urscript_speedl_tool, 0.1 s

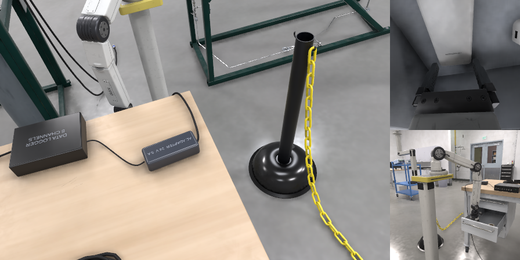R -364 1051 874, 0 100 0, -97 0 -22, 68. Camera 1084, -8 75 65, 99 10 0

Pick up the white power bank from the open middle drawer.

speedl(in_tool([0.001, 0.002, 0.018, 0.00, 0.00, 0.00]), a=5)
rq_move(0)
